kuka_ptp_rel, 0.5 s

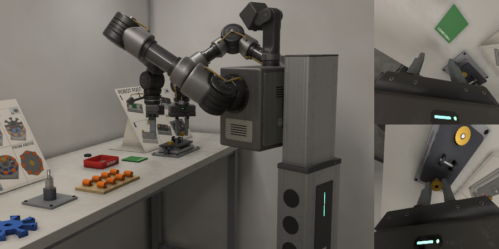R joints 123 -6 -129 92 -45 32 -139, 515 -5 75, 0 0 -100, 51 86 0, 26. L joints 130 29 -126 126 -59 20 -130, 436 222 107, 0 0 -100, 74 -67 0, 58. Torso joints 648. Base. Camera -976 1394 430, 71 -68 -15, -69 -72 -1

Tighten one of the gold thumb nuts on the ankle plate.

R: PTP_REL {A1 -0.66, A2 -0.08, A3 -0.30, A4 -0.12, A5 0.17, A6 -0.58, A7 -0.08}
R: GRIP(0.0)
L: PTP_REL {A1 -0.04, A2 -0.02, A3 -0.02, A4 -0.06, A5 0.00, A6 -0.02, A7 -0.04}
